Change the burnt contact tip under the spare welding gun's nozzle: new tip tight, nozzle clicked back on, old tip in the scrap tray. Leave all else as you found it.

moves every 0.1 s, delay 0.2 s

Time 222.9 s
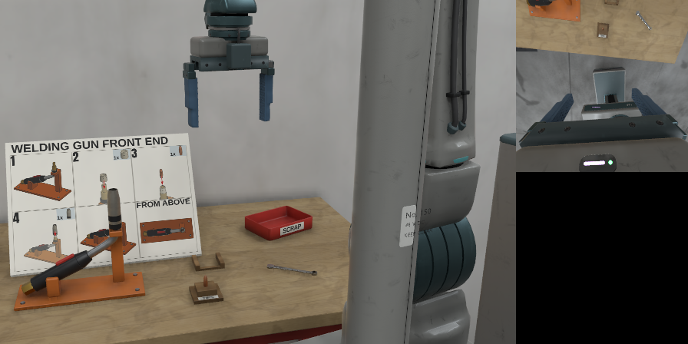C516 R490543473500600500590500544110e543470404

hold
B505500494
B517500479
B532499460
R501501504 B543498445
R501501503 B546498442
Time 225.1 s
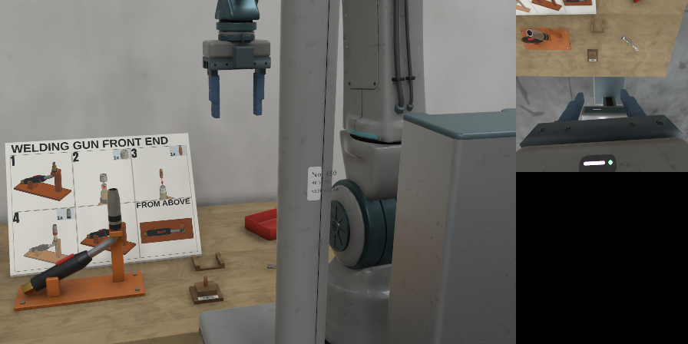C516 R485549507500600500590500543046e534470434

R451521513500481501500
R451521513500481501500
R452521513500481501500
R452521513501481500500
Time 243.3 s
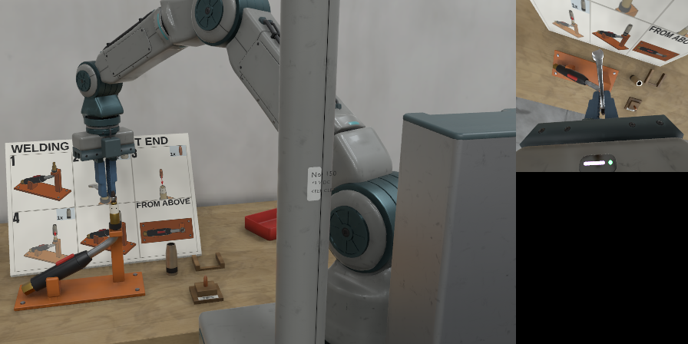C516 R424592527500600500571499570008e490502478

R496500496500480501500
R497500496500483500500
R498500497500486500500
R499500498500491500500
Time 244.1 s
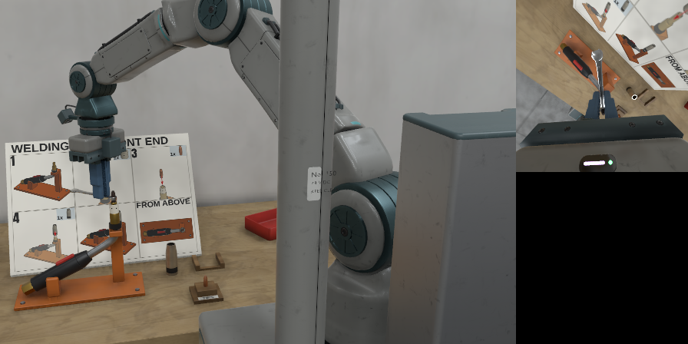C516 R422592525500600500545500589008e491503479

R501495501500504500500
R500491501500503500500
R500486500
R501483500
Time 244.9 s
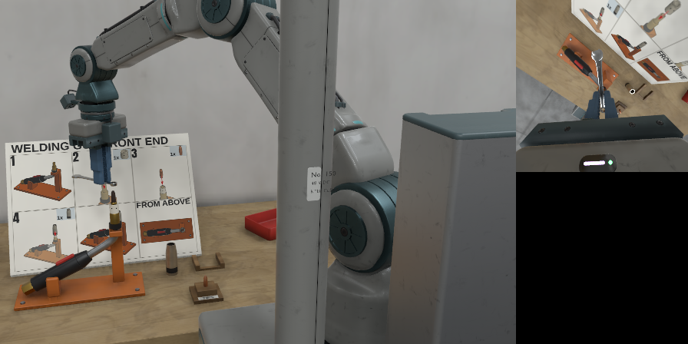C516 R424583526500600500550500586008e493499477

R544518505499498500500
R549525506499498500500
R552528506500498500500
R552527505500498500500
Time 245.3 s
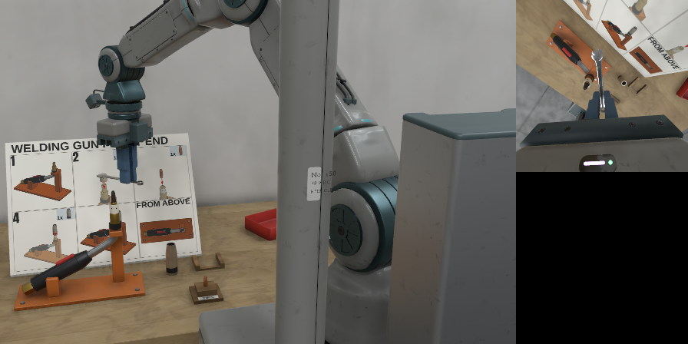C516 R441588529500600500548500588008e503494477

R552527506500497500500
R551527506500497500500
R551527506
R551527505500498500500
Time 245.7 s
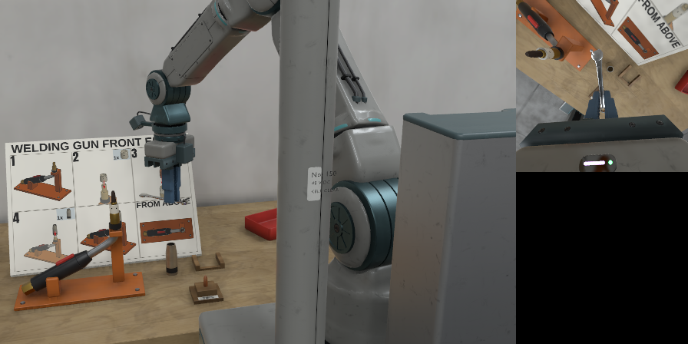C516 R462599532500600500544500590008e512491479

R552528506500497500500
R552528507
R552527506500498499500
R552527506500497499500
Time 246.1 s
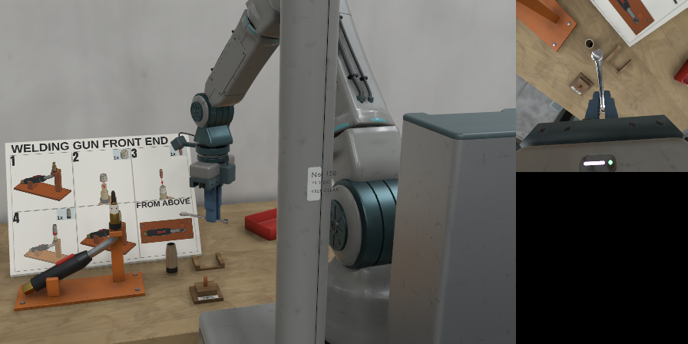C516 R483611536499600500542501591008e521491483

R552527506
R552527506500498500500
R552527506501498500500
R550528505501497500500
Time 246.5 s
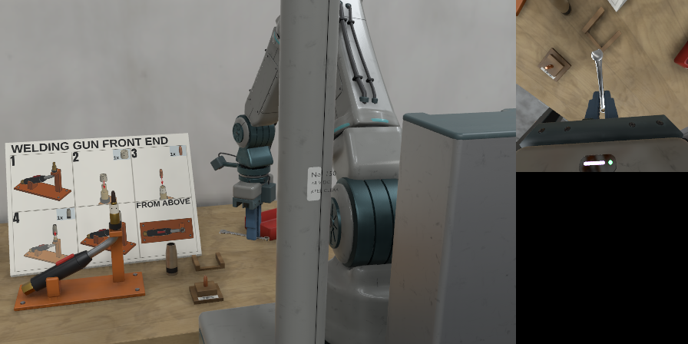C516 R504622539500600500538500592008e529495489

R546529505
R538529504500498500500
R524526503
R510522501
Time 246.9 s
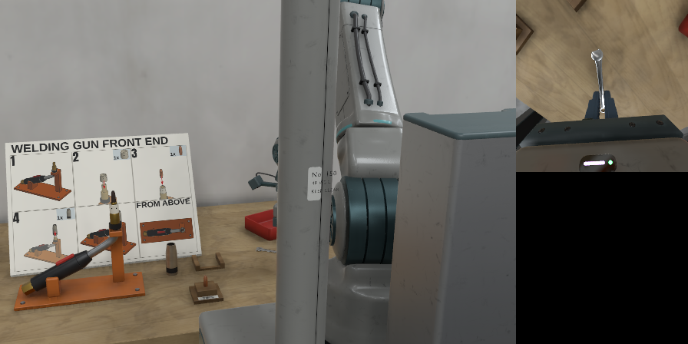C516 R523634542500600500535500594008e539501496

R502515500
R499509500
R500504500
R500502500
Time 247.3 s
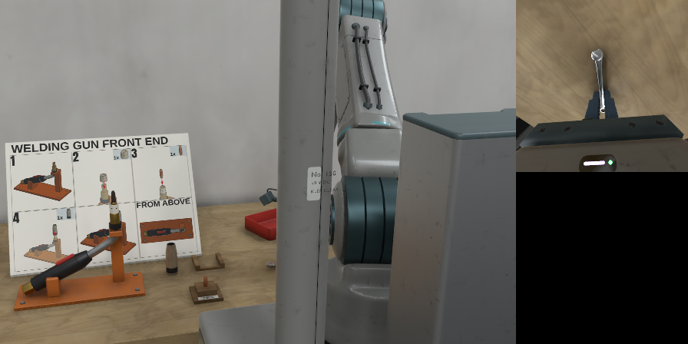C516 R525641542500600500535500594008e540506500

R500501500
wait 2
R500500500500500500515
R500500500500500500514
hold
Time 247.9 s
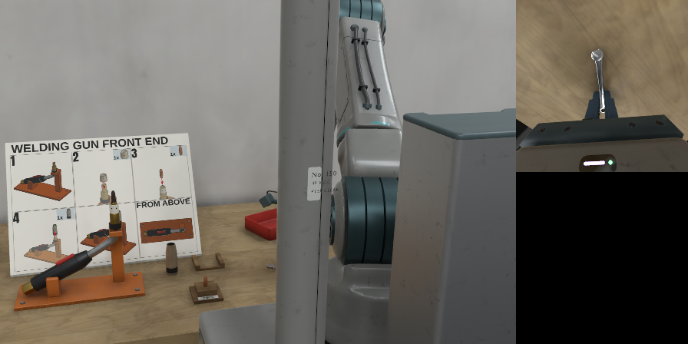C516 R525641542500600500535500594008e539506500

hold
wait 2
R499489500500501500500
R496477499500503500500
R485469497500511500500
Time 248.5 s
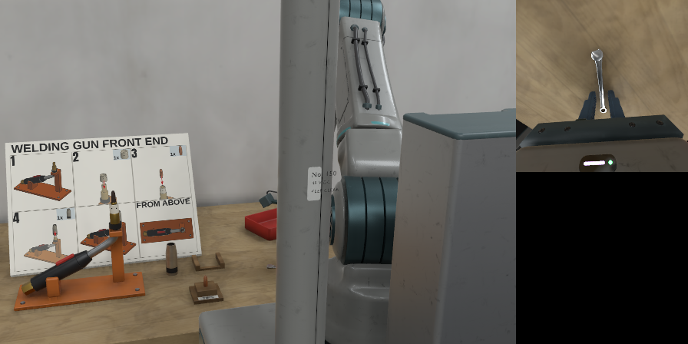C516 R525641542500600500535500594022e539505500

R471469495500520500495
R458470494500527500500
R452471492500532500500
R450472491499534500500
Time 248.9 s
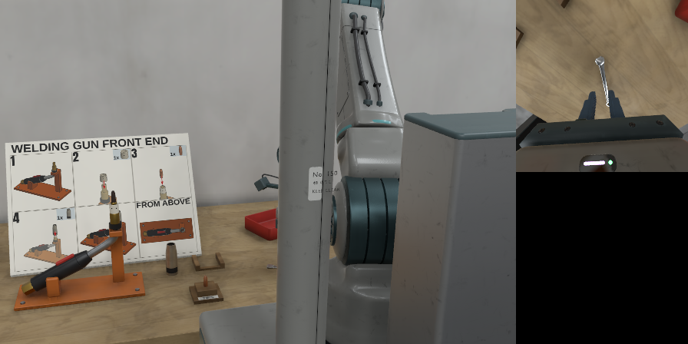C516 R517629541500600501553499585017e532497492

R450473492499534500500
R451473493500534500500
R451472492500535500500
R451472492500535501500
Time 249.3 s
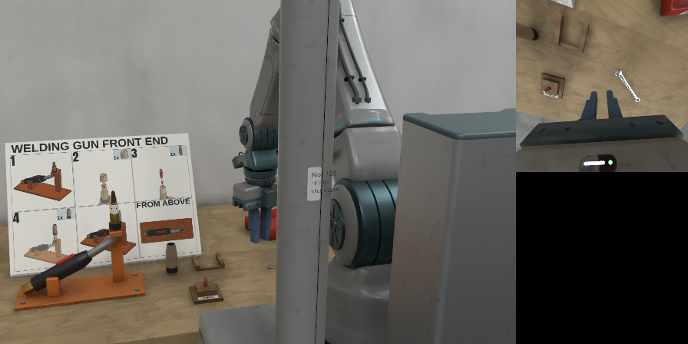C516 R495616536500600500589500546017e518491482

R450473491500535501500
R451472492500534500500
R450472492499534500500
R450473492499534500500
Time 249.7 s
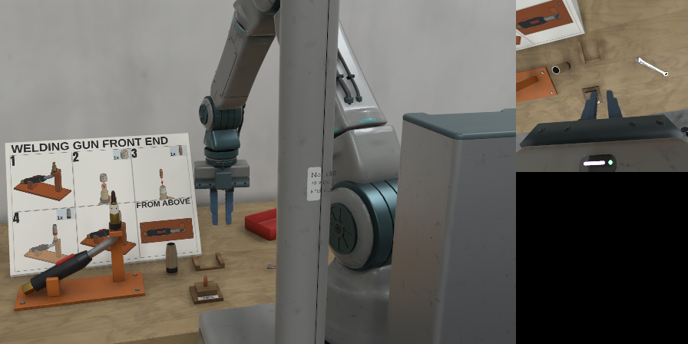C516 R474605531500600500600500498017e507488472

R451473492500535500500
R451472492500535500500
R451472492500534500500
R451473492500534500500
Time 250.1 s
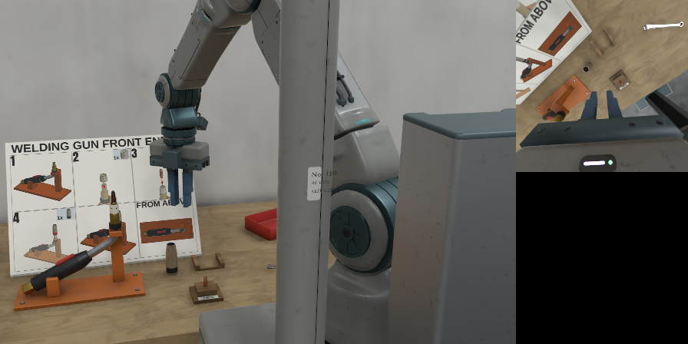C516 R454593527500600500587500451017e498489465

R452475492500533500500
R458479493500529500500
R467487495500523500500
R479500497500515501500
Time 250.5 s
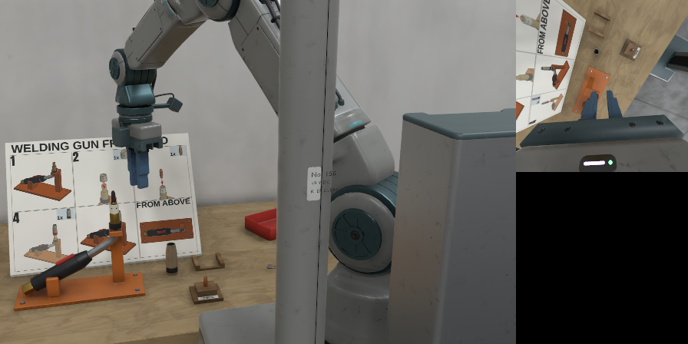C516 R437584523500600500560500420017e488492460

R489510498500509501500
R496512499
R499509500
R500505500
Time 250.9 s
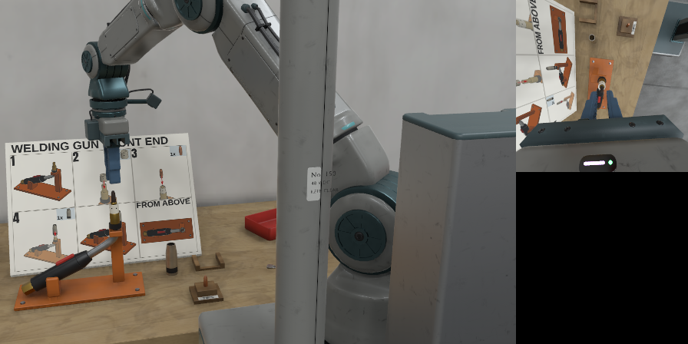C516 R429584522500600500543500410017e484495460

hold
hold
hold
hold
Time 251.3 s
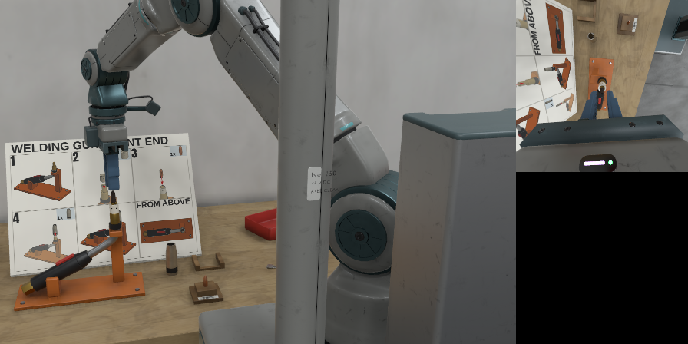C516 R429586522500600500543500410017e484495460

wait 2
R501505500
R501510500500499500500
R501513500
R500512500
R500511500
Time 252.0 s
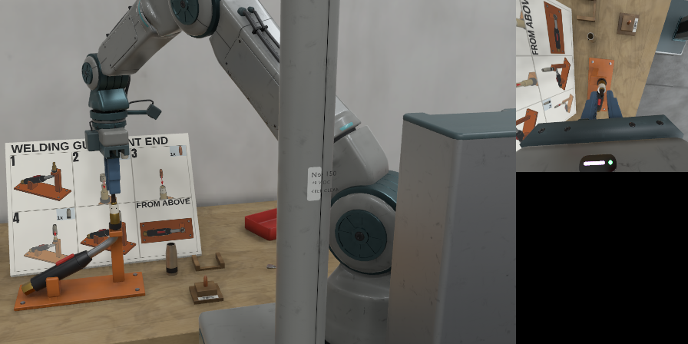C516 R429589522500600500544500410017e483496461

R500510500
R500506500
R500502500
hold
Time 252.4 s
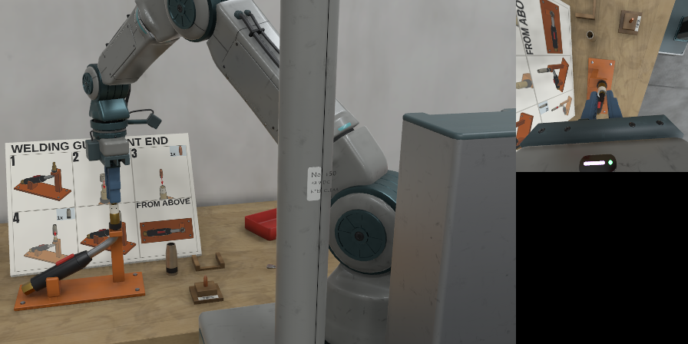C516 R429593522500600500544500410017e482497461

R500500500500500500483
hold
hold
hold
hold
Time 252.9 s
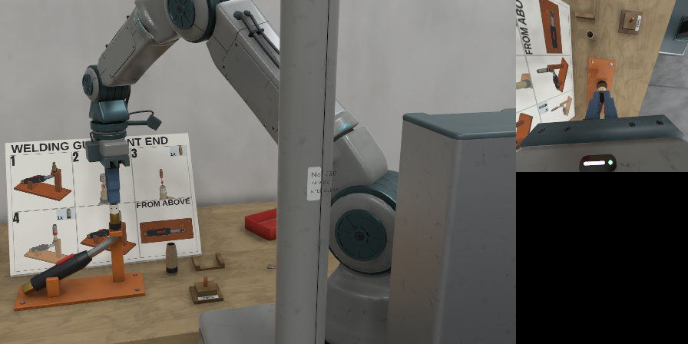C516 R429593522500600500544500410007e482498461

hold
R501500500500475500500
R501499500500450500500
R501499500500438500500
R501499500500437500500
R501499500500437500500
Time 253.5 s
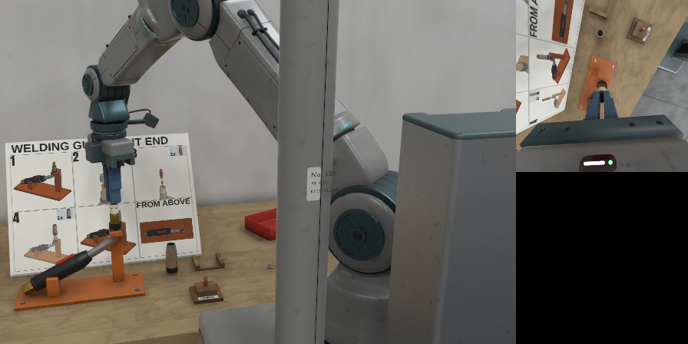C516 R429593522500600500578500438007e485497465

R501499500500437500500
R501499500500437500500
R501499500500437500500
R501499500500437500500
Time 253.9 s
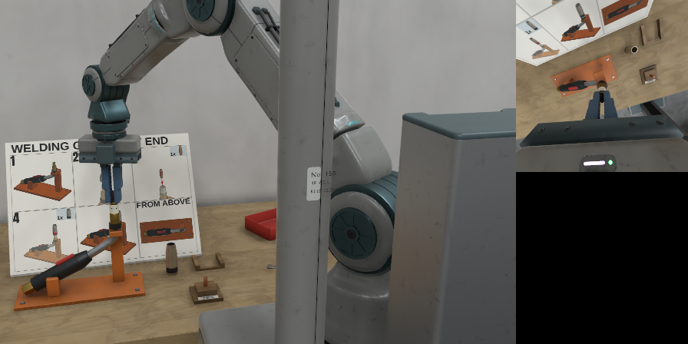C516 R429593522500600500597500523007e490497470

R501499500500437500500
R501499500500437501500
R501499500500437501500
R501499500500437500500
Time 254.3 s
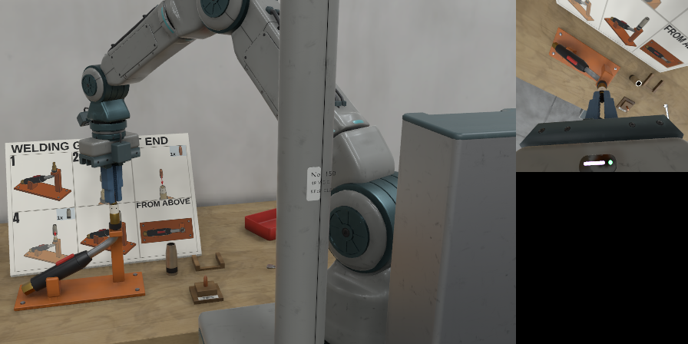C516 R429593522500600500543500590007e494497476

R501499500501437500500
R501499500500437501500
R501499500500437500500
R501499500500437500500
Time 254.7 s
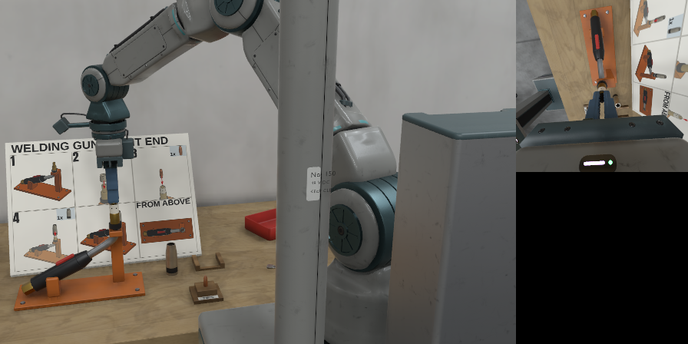C516 R429593522500600500457500590007e499499481

R501499500500439500500
R501499500500453500500
R501499501500470500514
R501499501500486500508
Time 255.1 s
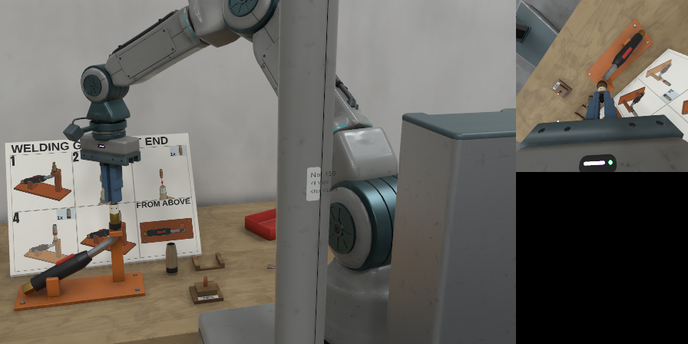C516 R429593522500600500403500525007e503501486

R501499500500495500500
hold
R499500499
R499500499
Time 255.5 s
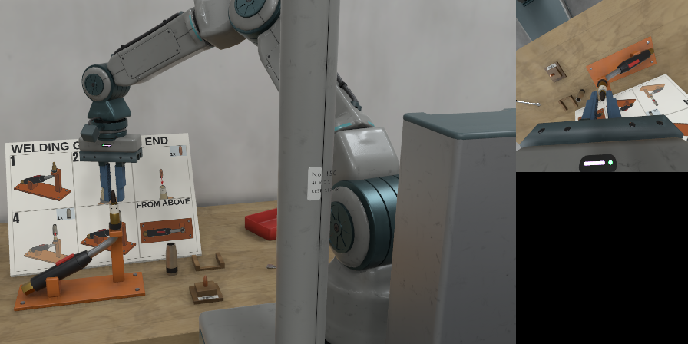C516 R429593522500600500400500506015e503502487

hold
hold
hold
R500500500500525500500
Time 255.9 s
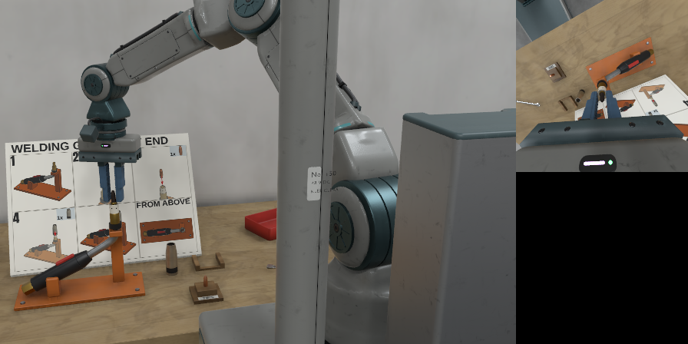C516 R429593522500600500400500507015e503502487

R501500500500550500500
R500500500500562500500
R500500500500563500500
R500500500500563500500
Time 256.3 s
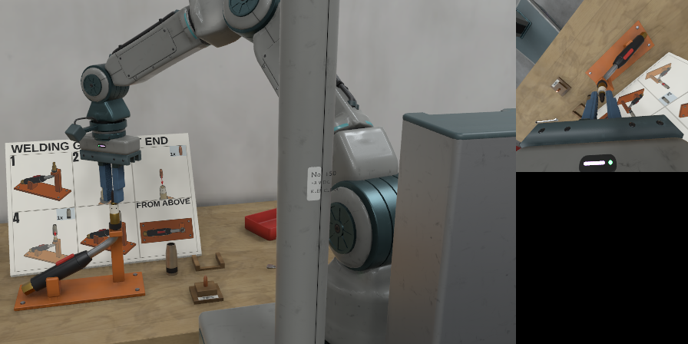C516 R429593522500600500419500558015e500500483

R501499501500563500500
R501499500500563500500
R501500500500563500500
R500500500500563500500
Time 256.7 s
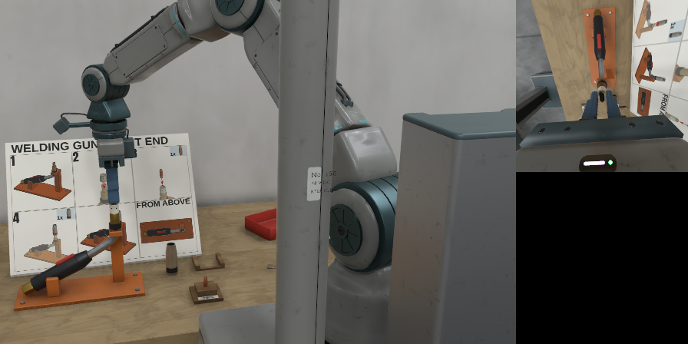C516 R429593522500600500506500600015e496498478

R500500500500563500500
R500500500500563500500
R500500500500563500500
R500500500500563500500
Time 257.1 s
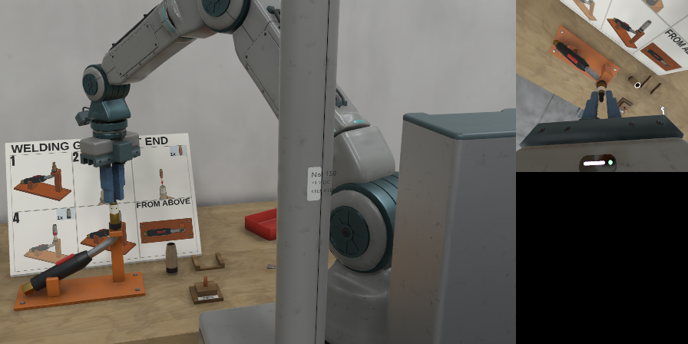C516 R429593522500600500582500558015e492497472

R500500500500563500500
R500500500500563500500
R500500500499563500500
R501500500499563500500
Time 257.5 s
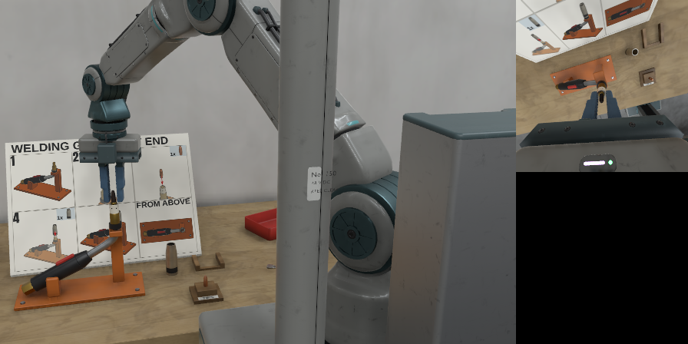C516 R429593522500600500599500483015e487497467

R501500500500561500500
R500500500500547500500
R500500500500530500485
R500500500500514500500
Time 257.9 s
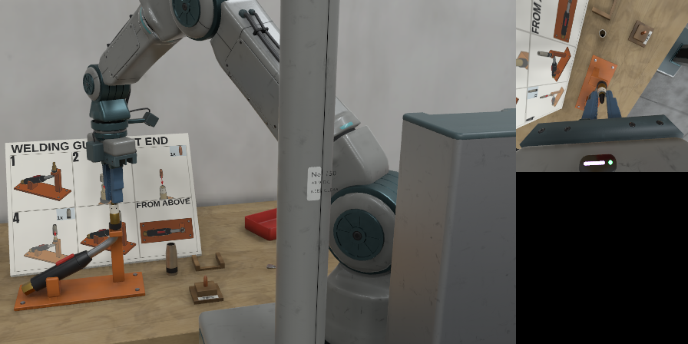C516 R429593522500600500555500417015e483497462

R500500500500505500500
R500500500
R500500500500496500500
R500500500500475500500
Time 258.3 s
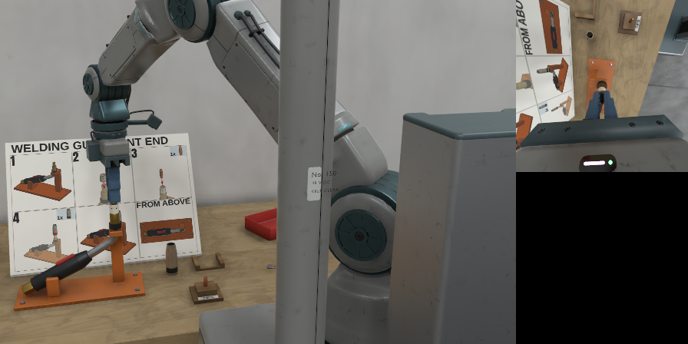C516 R429593522500600500544500410007e482498462

R500500500500452500500
R500499500500439500500
R500499500500437500500
R500499499500437500500
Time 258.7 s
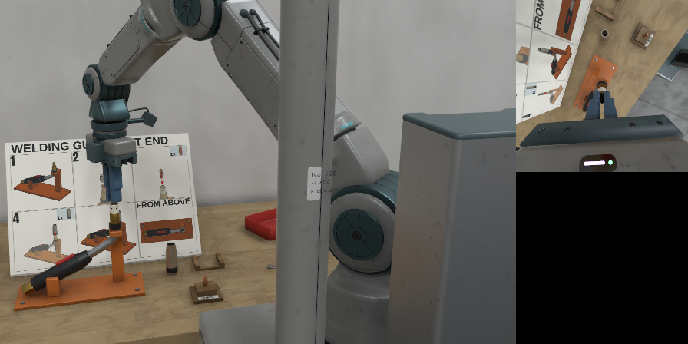C516 R429593522500600500585500447007e485497465

R500499499500437500500
R501499499500437500500
R501499499500437500500
R502499499500437500500
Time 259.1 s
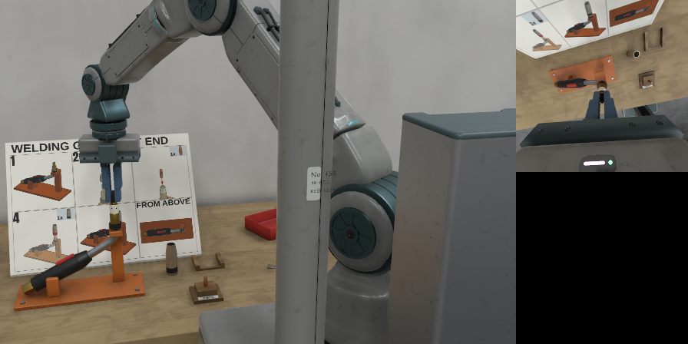C516 R429593522500600500594500533007e490497470

R502499499500437500500
R502499500500437500500
R502499500500437500500
R502499500500437500500
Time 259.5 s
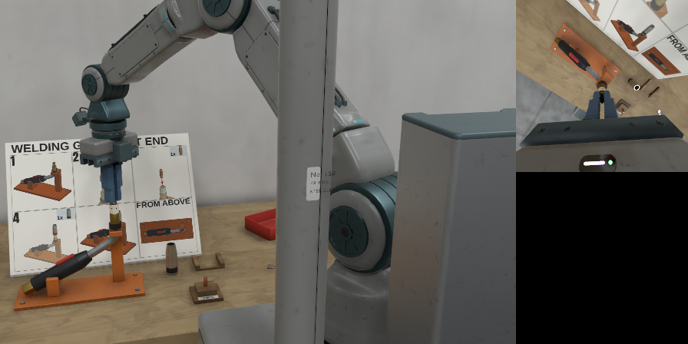C516 R429593522500600500522500598007e494497475

R502499500500437500500
R502499500500437500500
R502499500500437500500
R502499501500437500500
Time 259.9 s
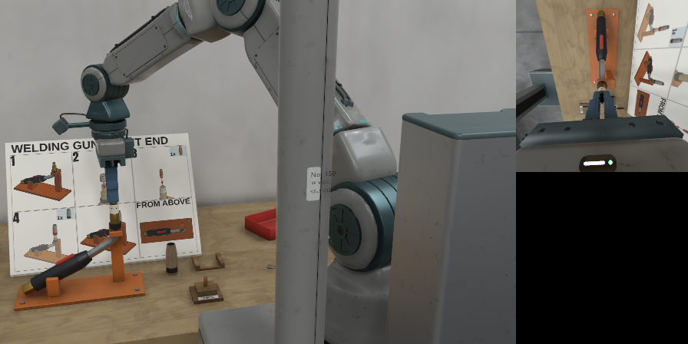C516 R429593522500600500447500585007e499499481

R502499501500439500500
R502499501500453500500
R502499501500470500514
R501499501500486500508
